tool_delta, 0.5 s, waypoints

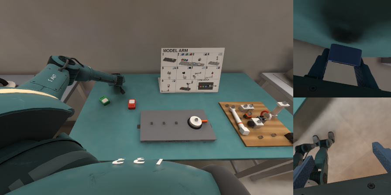R 462 233 -44, 0 100 0, 86 0 -51, 110. L -238 522 697, -33 58 75, -92 0 -40, 46. Base. Head 31 45. Camera 553, 0 71 71, 100 0 0

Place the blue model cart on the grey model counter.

R500500500 L582423350513502509497 B500500500
